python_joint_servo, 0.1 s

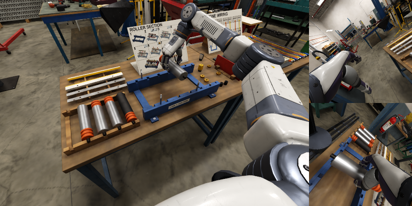R joints 89 50 -75 57 111 -97 -79, 606 -385 185, 1 -14 -99, 1 99 -14, 40, tips 15 19 124, 24 75 125, 7 75 125, -10 42 57, -22 41 51. L joints 91 98 -52 129 81 -68 35, 442 395 374, 42 0 -91, -91 0 -42, 96, tips 15 12 123, 21 -106 124, 4 -106 125, -13 -107 122, -28 -104 102. Torso joints 678. Base. Camera 123 -37 540, 61 -31 -73, -45 -89 0
right.servo_j([1.561, 0.872, -1.313, 0.987, 1.934, -1.690, -1.385])
right.gripper.move(0.040)
right.move_thumb(0.015, 0.019, 0.124)
right.move_index(0.024, 0.075, 0.125)
right.move_middle(0.007, 0.075, 0.125)
right.move_ring(-0.010, 0.042, 0.057)
right.move_little(-0.022, 0.041, 0.051)
left.servo_j([1.590, 1.712, -0.903, 2.244, 1.422, -1.188, 0.608])
left.gripper.move(0.096)
left.move_thumb(0.015, 0.012, 0.123)
left.move_index(0.021, -0.106, 0.124)
left.move_middle(0.004, -0.106, 0.125)
left.move_ring(-0.013, -0.107, 0.122)
left.move_little(-0.028, -0.104, 0.102)
torso.move(0.678)
base.move(0.000, 0.000, 0.000)

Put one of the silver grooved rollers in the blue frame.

right.servo_j([1.560, 0.866, -1.315, 0.836, 1.909, -1.735, -1.526])
right.gripper.move(0.026)
right.move_thumb(0.018, 0.054, 0.112)
right.move_index(0.022, 0.055, 0.120)
right.move_middle(0.005, 0.056, 0.119)
right.move_ring(-0.011, 0.042, 0.056)
right.move_little(-0.021, 0.041, 0.051)
left.servo_j([1.609, 1.708, -0.915, 2.240, 1.423, -1.195, 0.605])
torso.move(0.676)
